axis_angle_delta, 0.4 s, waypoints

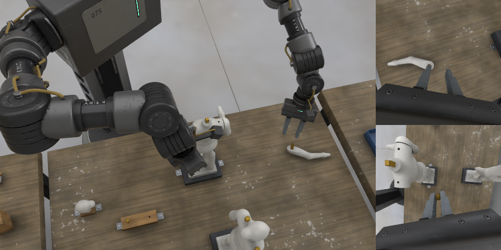R 596 -143 358, 7 26 -96, 97 -24 0, 11. L 711 259 109, 26 -39 -88, -89 -46 -5, 34. Base. Camera 793 -386 1149, -31 34 -89, 71 70 2

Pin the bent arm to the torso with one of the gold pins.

right position: -2.5 11.8 7.7; rotation: -0.11 0.00 0.99 6.8; gripper: 0.0
left position: 1.8 1.4 -4.4; rotation: 0.60 -0.28 0.75 7.4
base: 0.0 0.0 0.0
